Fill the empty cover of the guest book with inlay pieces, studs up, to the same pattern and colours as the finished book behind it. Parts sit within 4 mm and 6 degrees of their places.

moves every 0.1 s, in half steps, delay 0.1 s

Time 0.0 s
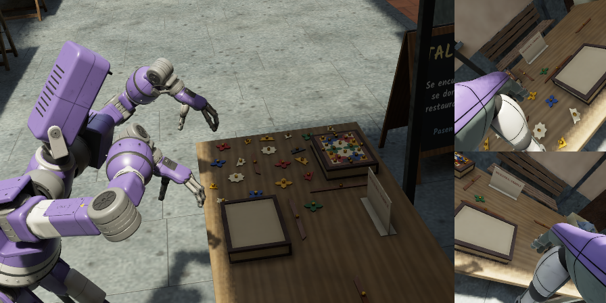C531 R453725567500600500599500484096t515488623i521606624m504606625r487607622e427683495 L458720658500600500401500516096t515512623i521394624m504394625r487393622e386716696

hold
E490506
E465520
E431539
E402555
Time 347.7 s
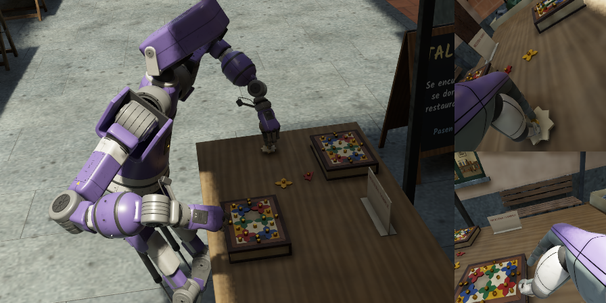C531 R478732550516570569598500478015t515526624i515568625m506544574r490540566e381719549 L518776719500600500459500591001t515466625i516444626m507456566r490459558e463684776

L496432470500498502500i501508497m500499497r500499498
L496438450e492496502
L498456431500496500500e516508497
L506478419500496500500
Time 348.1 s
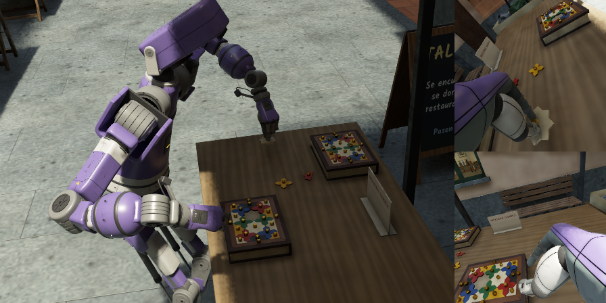C531 R478732550516570569598500478015t515526624i515568625m506544574r490540566e381719549 L517763711500600500458500591002t515466625i516444626m507455563r490458556e459681777

L511492414500496500500
L513494412500496500500
L511494412498496500500
L511494412498496500500
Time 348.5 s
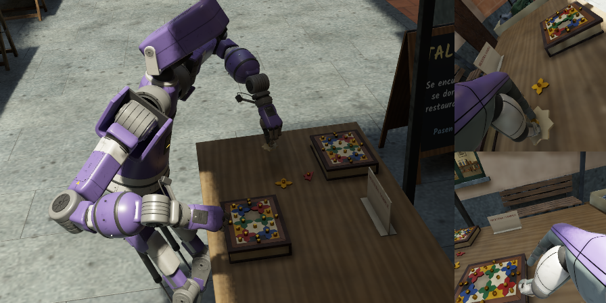C531 R478732550516571569598500478015t515526624i515568625m506544574r490540566e381719549 L519761693500600501455499590002t515466625i516444626m507455563r490458556e470685774

L507496413500494500500
L501498412500494500500e579522456
L494498411e578522450
L492498412500496498500e576526444
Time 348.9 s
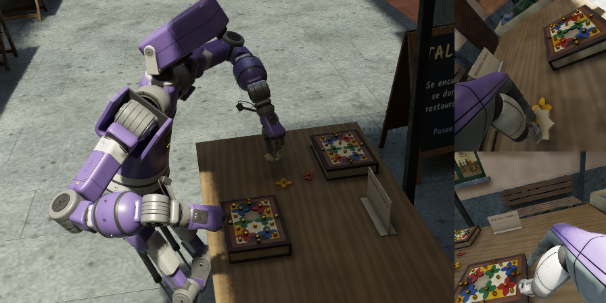C531 R478731550516571569598500478015t515526624i515568625m506544574r490540566e380718549 L520760675500600501452499588002t515466625i516444626m507455563r490458556e487691767

L489502413500494500500e573532436
L489498413498494500500
L485500413498494500500
L481502414500496500500
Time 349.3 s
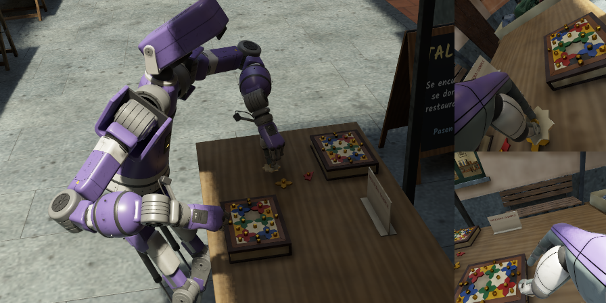C531 R478732550516571569598500478015t515526624i515568625m506544574r490540566e380718549 L518760656499600500449499586002t515466625i516444626m507455563r490458556e503697753

L479500415500496498500
L474500413500496498500e549530407
L471498416500494500500e542526404
L471498416500494500500e535526401
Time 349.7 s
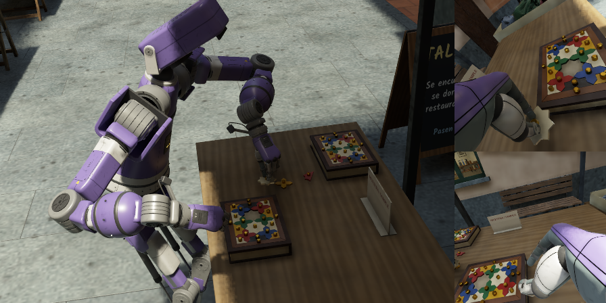C531 R478732550516571569598500478015t515526624i515568625m506544574r490540566e380718549 L513760638500600500446500584002t515466625i516444626m507455563r490458556e514705735

L469502416500496500500e527526399
L469504418500496498500e517524401
L467504419500496498500e509524402
L463504420500494500500e502524400
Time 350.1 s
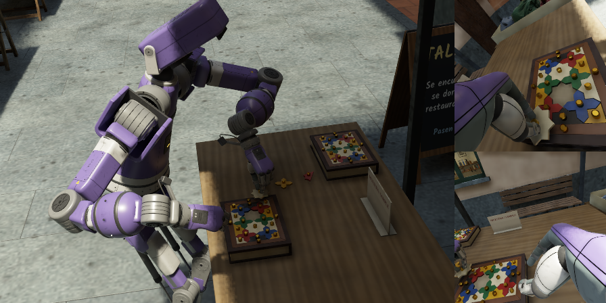C531 R478732550516571569598500478015t515526624i515568625m506544574r490540566e380718549 L507760620500600501443500582002t515466625i516444626m507455563r490458556e520710714

L467508427e496522411
L474516442t501490497r500499500e491520433
L483524458498498498500e489520455
L491526475
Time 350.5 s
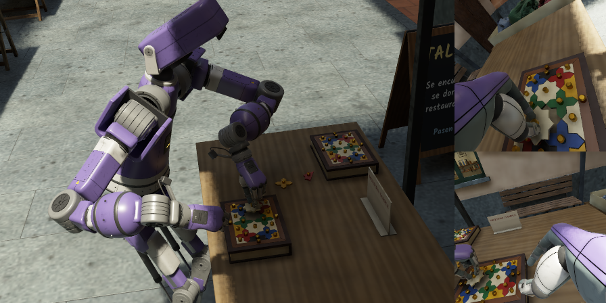C531 R478732550516571569598500478015t515526624i515568625m506544574r490540566e380718549 L500763606500600501441499581002t515466625i516444626m507455563r490457556e519714696

L496520489
L499510496500500500500
hold
hold
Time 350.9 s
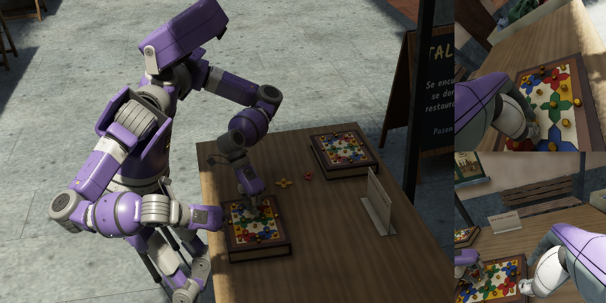C531 R478732550516571569598500478015t515526624i515568625m506544574r490540566e380718549 L500766604500600500440500580001t515466624i516444626m507455563r490457556e518717692

hold
hold
L502500500502498502500
L502500500505498503500
L502500498505498503500
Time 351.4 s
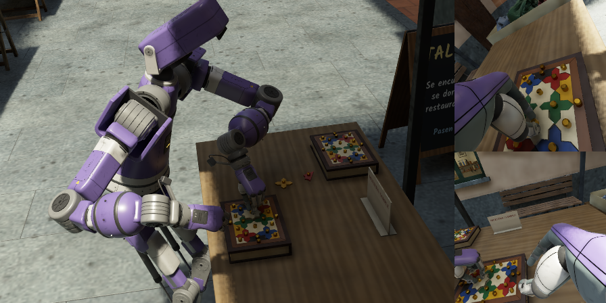C531 R478732550516570569598500478015t515526624i515568625m506544574r490540566e380718549 L500767604499600501440498580001t515466624i516444626m507455563r490457556e518717692

L502500500
L502500500502500500500
hold
hold
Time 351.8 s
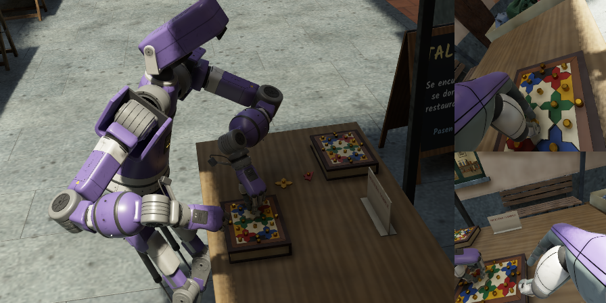C531 R478732550516570569598500478015t515526624i515568625m506544574r490540566e380718549 L500767603498600504439496580001t515466624i516444626m507455563r490457556e518717691

hold
L500500500500500502500
L500500500502500502500
L500500500502502502500
L500502500
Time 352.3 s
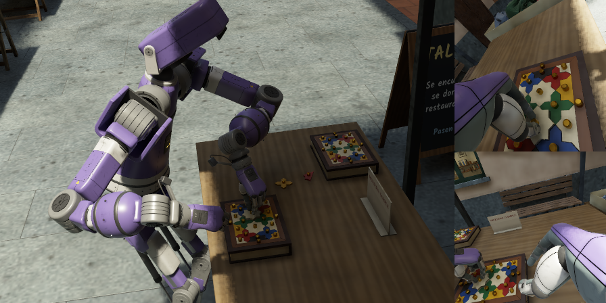C531 R478732550516570569598500478015t515526624i515568625m506544574r490540566e380718549 L500767604498600504440495579001t515466624i516444626m507455563r490457556e518716690

hold
L500504500
hold
L500504500
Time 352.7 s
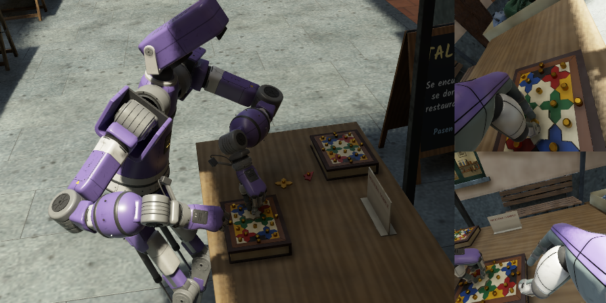C531 R478732550516570569598500478015t515526624i515568625m506544574r490540566e380718549 L500767604497600505440495580001t515466624i516444626m507455563r490457556e518717691

hold
L500502500
L500502500
hold
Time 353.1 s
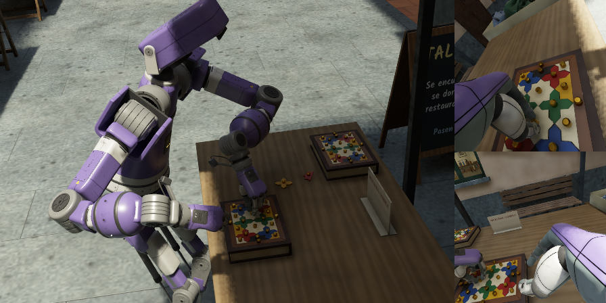C531 R478732550516570569598500478015t515526624i515568625m506544574r490540566e380718549 L500768603497600505440495580001t515466624i516444626m507455563r490457556e518717691

L500502500
hold
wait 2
Lt501495499i501504499
Lt501500500i500501500
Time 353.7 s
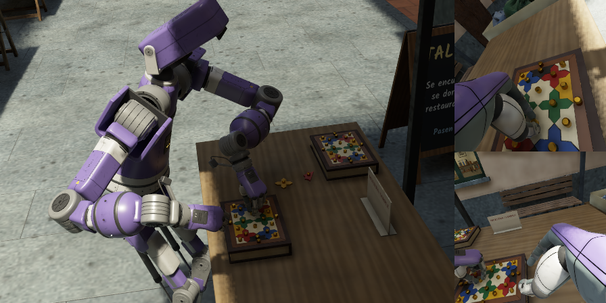C531 R478732550516570569598500478015t515526624i515568625m506544574r490540566e380718549 L500768603497600505440495580001t515466624i516444626m507455563r490457556e518717691

Lt500501500i500499500
Lt500502500i500499500
Lt500502500i500498500
Lt500503500i500497500
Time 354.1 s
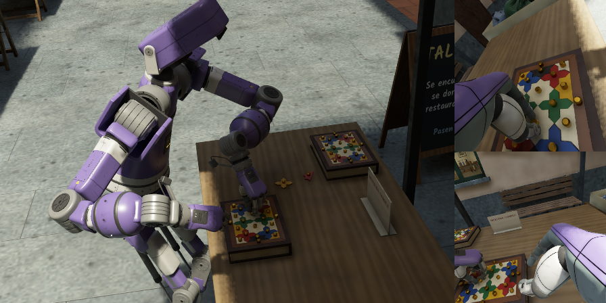C531 R478732550516570569598500478015t515526624i515568625m506544574r490540566e380718549 L500768603497600505440495580004t515468625i516442626m507455563r490457556e518717691

Li499495500m500500501r500501501
Lt500501500m500501505r500502505
Lt500499500m500501504r500501505
Lm500501507r500500506
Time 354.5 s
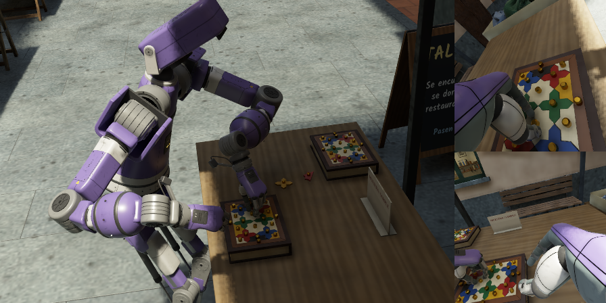C531 R478732550516570569598500478015t515526624i515568625m506544574r490540566e380718549 L500768603497600505440495580009t515470625i515438626m507456565r490458558e518717691

Lr500501505
L500498500r500501505
L500494500m499500502r500501503
L500490500m499500502
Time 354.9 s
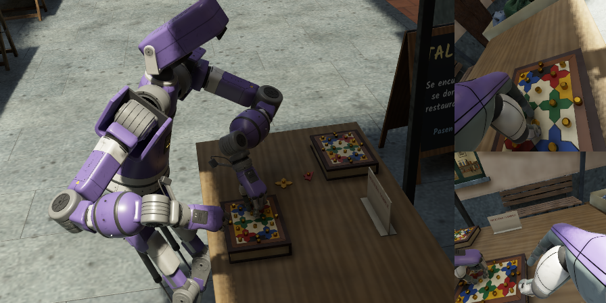C531 R478732550516570569598500478015t515526624i515568625m506544574r490540566e380718549 L500768603497600505440494580008t515469625i515437626m507456571r490459565e518717691

L500488500
L500484500m500500502
L500482500m500500502
L500484500
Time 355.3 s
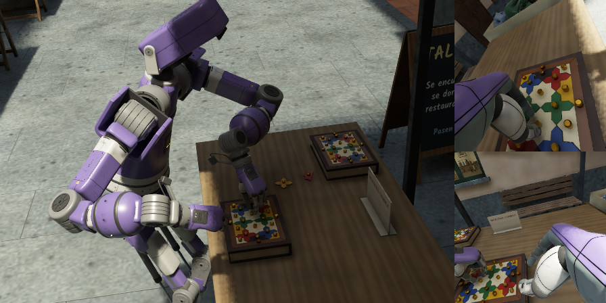C531 R478732550516570569598500478015t515526624i515568625m506544574r490540566e380718549 L500765603497600505440495580007t515469625i515437626m506457573r490459565e518716690

L500488500r500500501
hold
hold
hold
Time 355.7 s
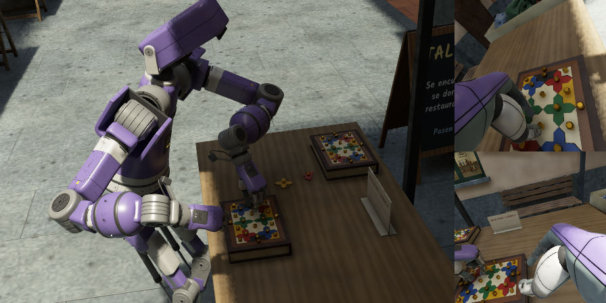C531 R478732550516570569598500478015t515526624i515568625m506544574r490540566e380718549 L500763603497600505440495580007t515469625i515437626m506457574r490459566e519715690

L500482500498500500500t500504500i500496500
L501462504496500499500t500510500i500491500e509478504
L503444516493500495500t500515500i500485500e514468518
L507434533493502495500t500513500i500487500
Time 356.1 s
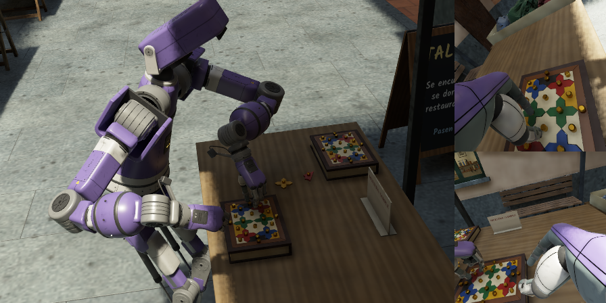C531 R478732550516570569598500478015t515526624i515568625m506544574r490540566e380718549 L500758604498600503440497580016t515475625i516432626m506456574r490459566e520713691

L513438556
L519450572500504500500
L522454581500506500500
L522456581500506500500e501460596
